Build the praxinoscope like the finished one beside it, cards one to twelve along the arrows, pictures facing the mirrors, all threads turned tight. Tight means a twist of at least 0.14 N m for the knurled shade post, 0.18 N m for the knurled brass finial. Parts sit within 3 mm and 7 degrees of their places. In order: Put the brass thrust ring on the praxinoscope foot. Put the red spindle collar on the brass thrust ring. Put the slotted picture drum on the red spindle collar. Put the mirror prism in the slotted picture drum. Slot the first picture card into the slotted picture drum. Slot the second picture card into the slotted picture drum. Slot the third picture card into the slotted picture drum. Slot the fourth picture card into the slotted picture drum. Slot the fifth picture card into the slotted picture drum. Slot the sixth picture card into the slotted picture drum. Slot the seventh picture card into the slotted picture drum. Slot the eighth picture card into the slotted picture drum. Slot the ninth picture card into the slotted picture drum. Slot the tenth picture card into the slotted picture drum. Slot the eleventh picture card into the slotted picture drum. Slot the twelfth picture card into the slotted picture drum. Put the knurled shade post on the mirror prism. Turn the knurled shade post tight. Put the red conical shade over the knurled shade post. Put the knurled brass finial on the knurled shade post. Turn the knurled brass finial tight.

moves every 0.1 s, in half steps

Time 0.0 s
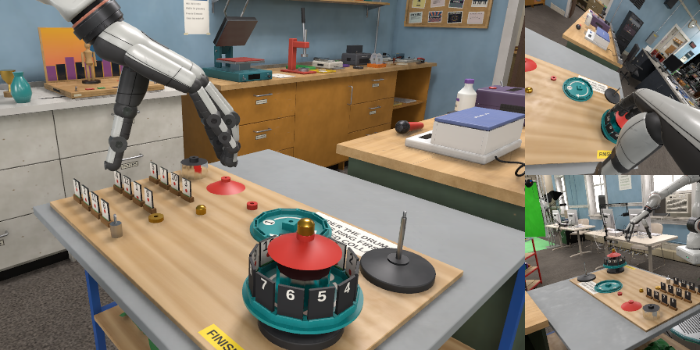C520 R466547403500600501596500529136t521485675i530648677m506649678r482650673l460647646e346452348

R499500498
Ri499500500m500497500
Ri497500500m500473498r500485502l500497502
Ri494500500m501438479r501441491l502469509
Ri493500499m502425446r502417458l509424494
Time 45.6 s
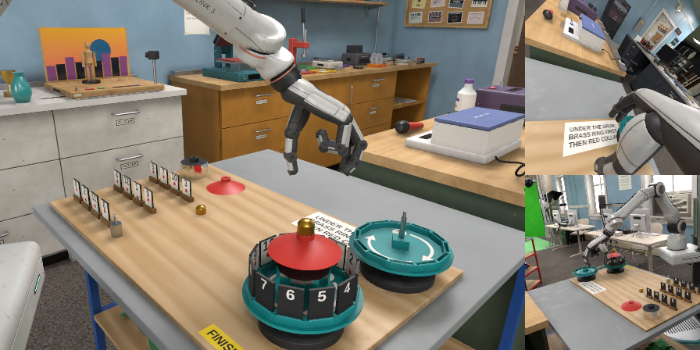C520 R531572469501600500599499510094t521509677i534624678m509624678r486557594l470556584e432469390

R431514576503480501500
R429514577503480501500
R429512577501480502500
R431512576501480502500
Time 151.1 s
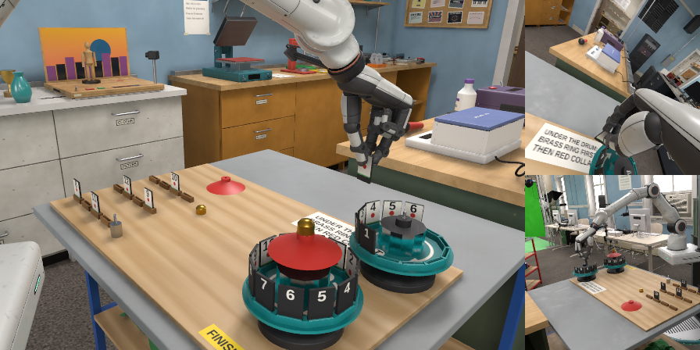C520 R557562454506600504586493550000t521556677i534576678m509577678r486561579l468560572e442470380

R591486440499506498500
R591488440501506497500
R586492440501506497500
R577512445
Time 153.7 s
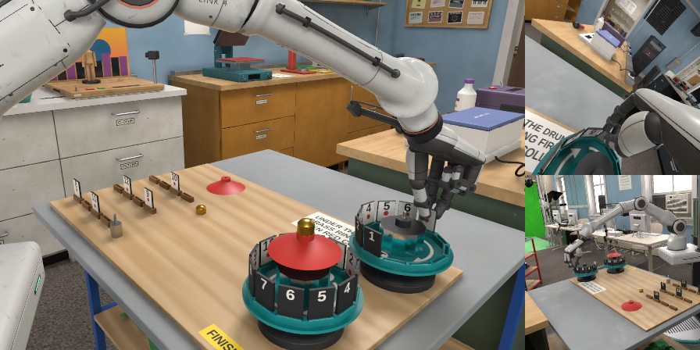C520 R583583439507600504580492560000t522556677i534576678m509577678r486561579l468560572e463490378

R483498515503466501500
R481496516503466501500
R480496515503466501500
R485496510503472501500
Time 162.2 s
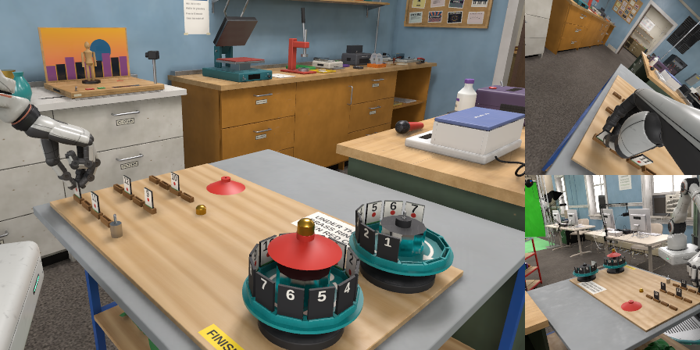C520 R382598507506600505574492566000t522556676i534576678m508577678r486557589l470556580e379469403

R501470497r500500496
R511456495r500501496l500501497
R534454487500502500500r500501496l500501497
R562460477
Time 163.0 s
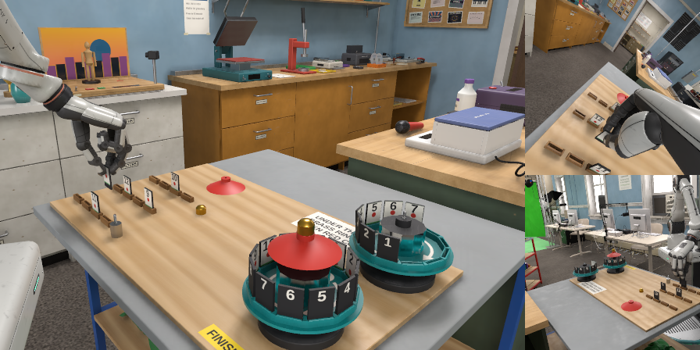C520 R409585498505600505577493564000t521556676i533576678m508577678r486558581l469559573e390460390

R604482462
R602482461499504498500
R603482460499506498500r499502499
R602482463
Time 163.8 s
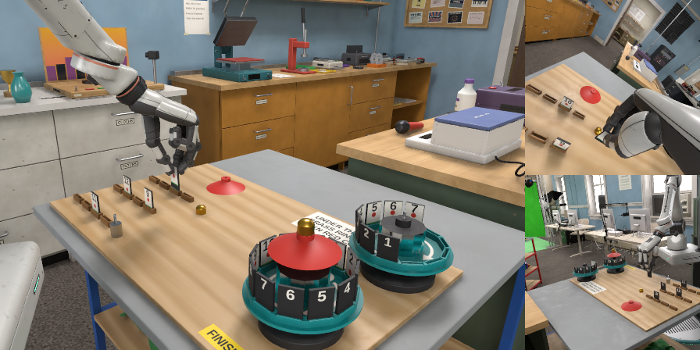C520 R454578482505600504580493559000t521556676i533576678m508577678r485561580l469560573e401455377

R602480463501504497500
R602482463502504499500
R602482463502504499500
R602482463499506498500
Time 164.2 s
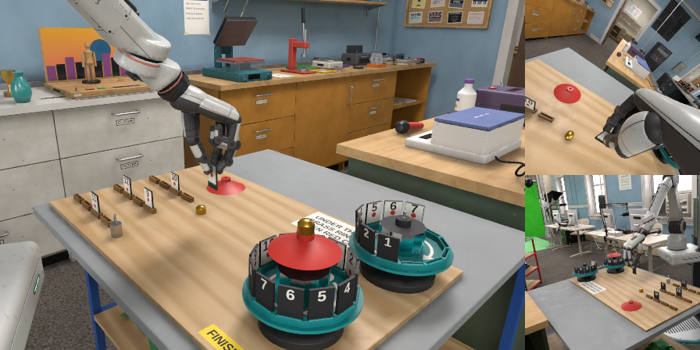C520 R477575474505600504582493557000t521556676i533576678m508577678r485561580l469560573e406455374

R600482462
R602480461501504497500
R602480461501506497500
R602480461
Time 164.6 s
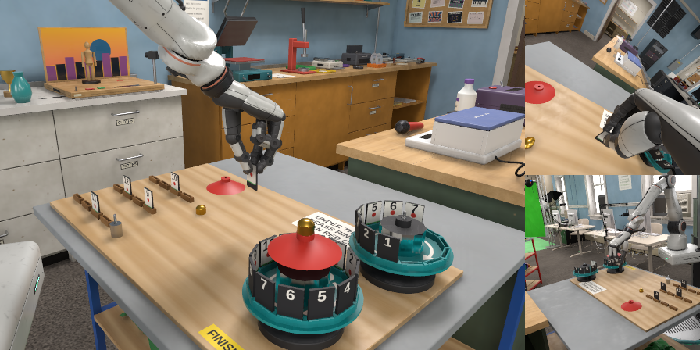C520 R499571466505600504584493554000t521556676i533576678m508577678r485561580l469560573e412456374

R604482462499504498500
R602482463499504498500
R602482461501506497500
R602480461
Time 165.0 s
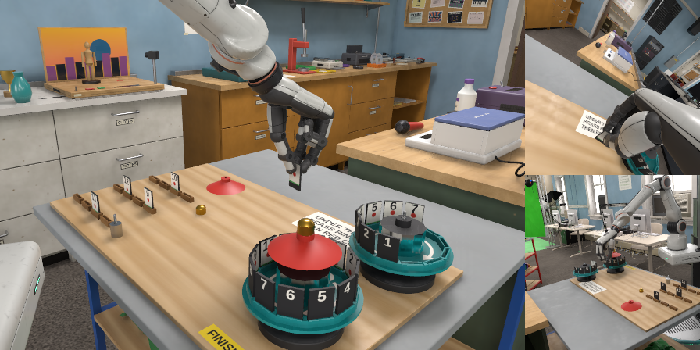C520 R522568458505600504585493552000t521556676i533576678m508577678r485561580l469560573e421458375

R603480460501504497500
R603480460499504498500
R601482460499504498500
R599482460501504497500
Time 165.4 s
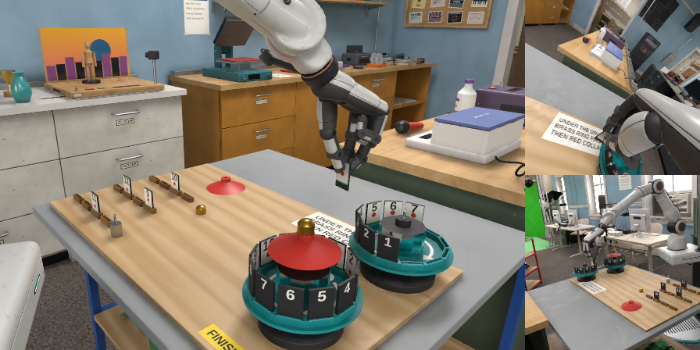C520 R545564450505600503587494550000t521556676i533576678m508577678r485561580l469560573e432463376

R600482462501504497500
R600482462501506497500
R600482462
R600484462501504497500
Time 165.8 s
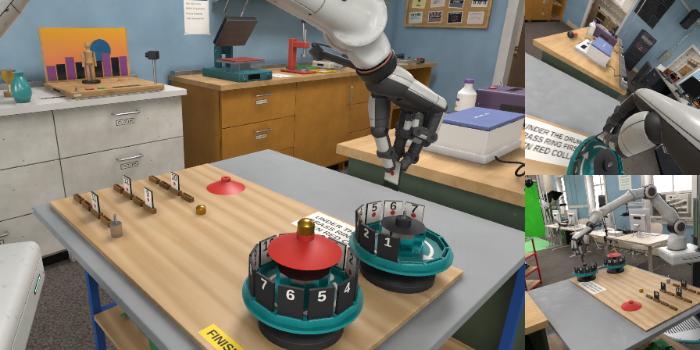C520 R567560442505600503588494547000t521556676i533576678m508577678r485561580l469560573e445471377

R602488461501506497500
R586512467499506498500
R558552477
R532578488
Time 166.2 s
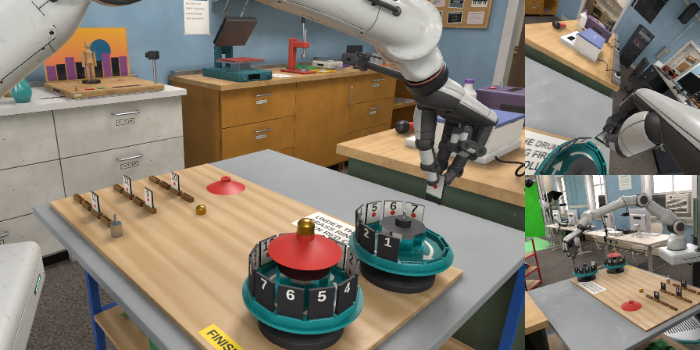C520 R584567436505600503589495545000t521556676i533576678m508577678r485561580l469560573e458484377

R512574496
R497554499
R494536501501502497500
R496520500
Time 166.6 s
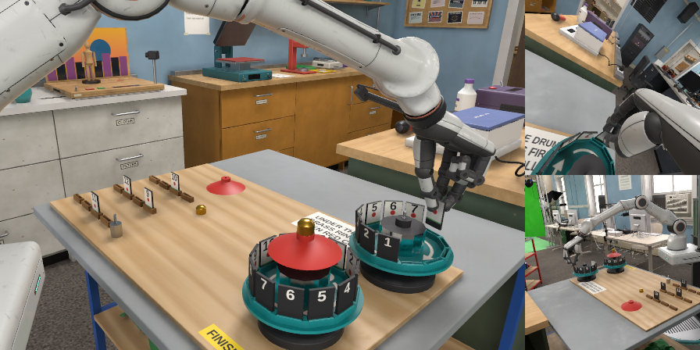C520 R585578436506600503590493544000t521556676i533576678m508577678r485561580l469560573e461488378

R497510499
R499506498
hold
hold
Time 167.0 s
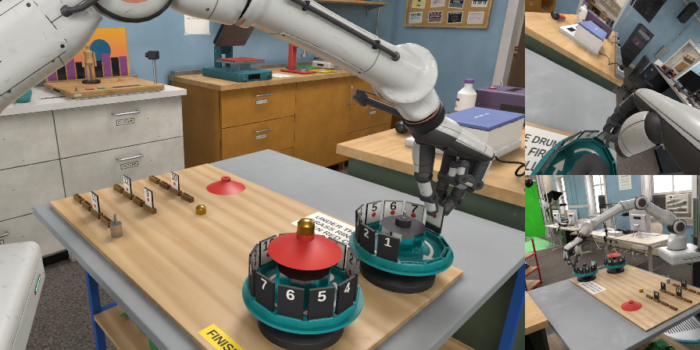C520 R585580436506600503590493544000t521556676i533576678m508577678r485561580l469560573e461488378

hold
R497498499
hold
R497498499
R497498499
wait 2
R497502499500502500500
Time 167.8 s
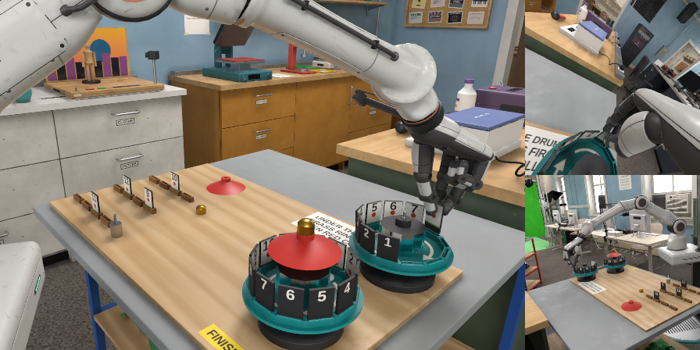C520 R585580436506600503590493544000t521556676i533576678m508577678r485561580l469560573e461488378

R497508499498504501500
R497516499498504501500
R498518501498500501500
R493512508500486500500
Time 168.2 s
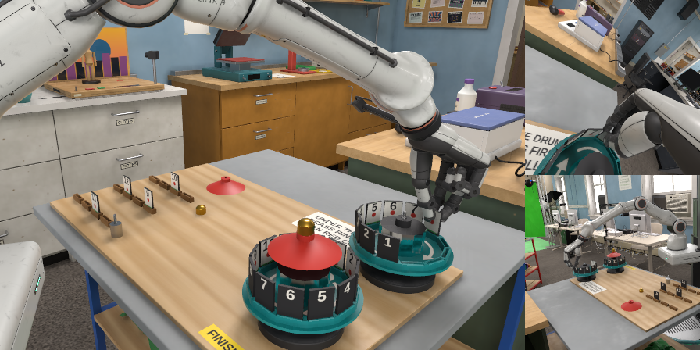C520 R584584437505600502590495544000t521556676i533576678m508577678r485561580l469560573e462489379

R488502515500472500500
R486498516500466500500
R484498517501464502500
R483498515503464501500
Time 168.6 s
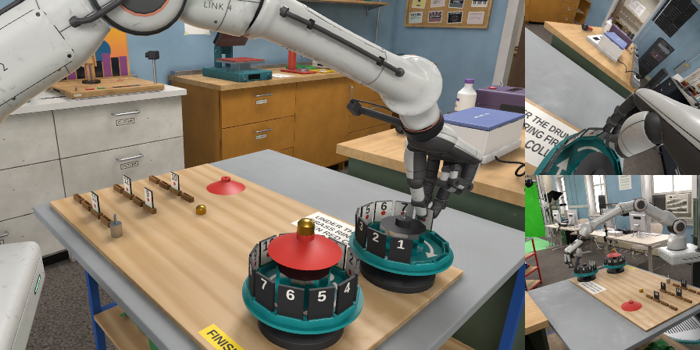C520 R581584441505600502576495565000t521556676i533576678m508577678r485561580l469560573e464491378

R482498514503466501500
R480498513503466501500
R480498515503466501500
R488498506503480501500
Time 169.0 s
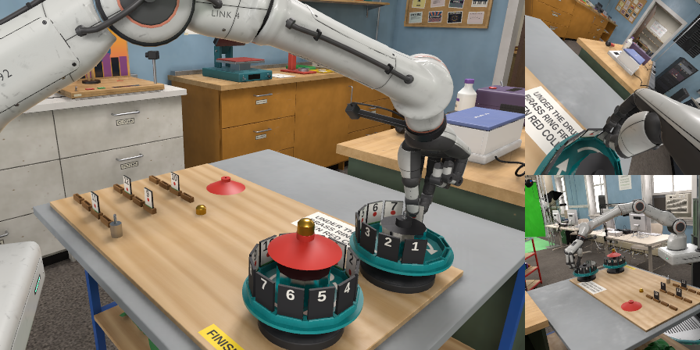C520 R578584444504600504558494582000t521556676i533576678m508577678r485561580l469560573e466494378

hold
hold
R499498498501500502500
hold
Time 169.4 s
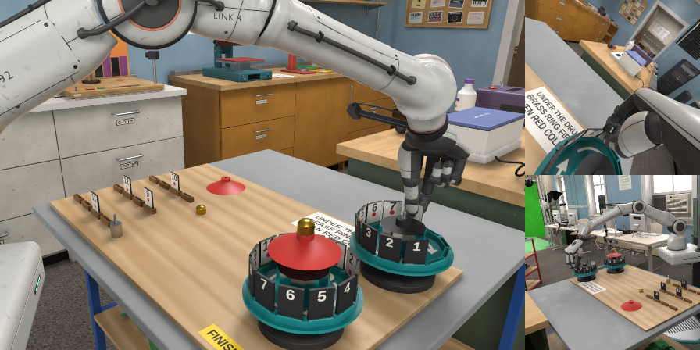C520 R578584444504600505557494582000t521556676i533576678m508577678r485561580l469560573e466495377

hold
hold
hold
hold
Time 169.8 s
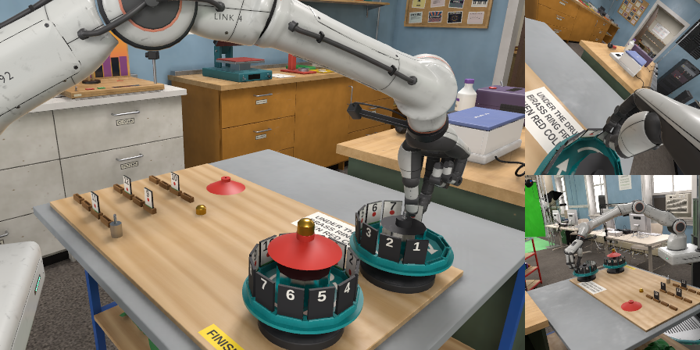C520 R578584444503600505557494582000t521556676i533576678m508577678r485561580l469560573e467495377

R498498496
hold
hold
hold
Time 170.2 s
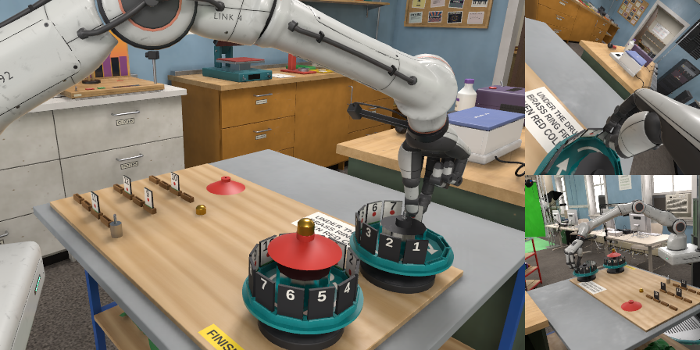C520 R578584444503600505557494582000t521556676i533576678m508577678r485561580l469560573e467495377

Rt501507498i499496499m500497499
Rt500502500i500499500m500499500
Rt500499500i500501500m500501500
Rt500499500i500501500m500501500
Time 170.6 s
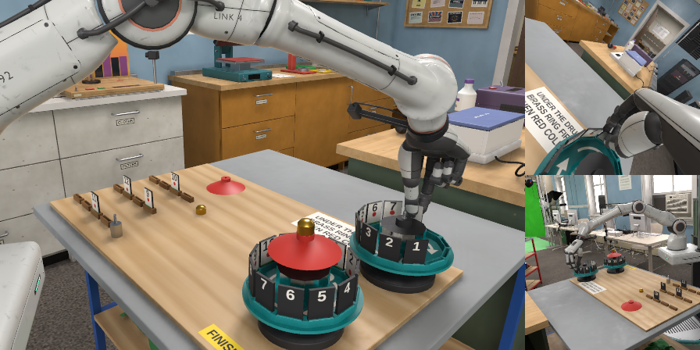C520 R578583444503600505557494582002t521554677i533577678m508578678r485561580l469560573e467495377

Rt500498500i500502500m500502500
Rt500498500i500503500m500503500
Rt500494500i500507500m500506500r500499502l500499502
Rt500495500r501496505l501497504
